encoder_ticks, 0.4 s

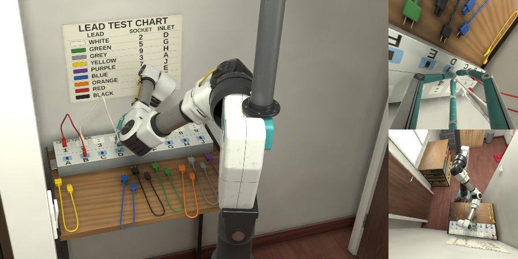R joints 47 11 87 88 -10 -108 -104, 405 -619 906, 57 16 -80, 76 26 59, 12, tips 0 -6 196, 14 7 199, -13 7 198. Torso joints 518. Base. Camera 132 1085 2116, 0 -83 -56, -100 -2 3
2580,2169,3036,3048,1929,818,866,12,0,-6,196,14,7,199,-13,7,198,518,0,0,2048

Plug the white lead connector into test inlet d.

2576,2164,3040,3047,1931,829,868,10,0,-4,196,-15,1,187,15,1,187,518,0,0,2048
